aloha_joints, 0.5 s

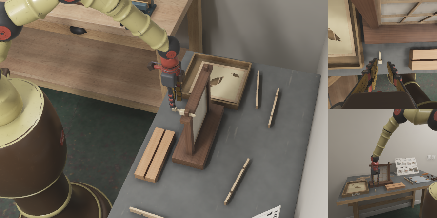R joints -11 38 21 86 -1 34 33, 646 124 76, 0 -1 -100, -36 -93 1, 30. Torso joints 348. Camera 690 -983 1355, -5 64 -77, 100 -3 -9
[-0.199, 0.663, 0.373, 1.498, -0.010, 0.601, 0.579, 0.22, 0.348]

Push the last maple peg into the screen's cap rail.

[-0.216, 0.685, 0.381, 1.486, -0.003, 0.575, 0.590, 0.22, 0.348]
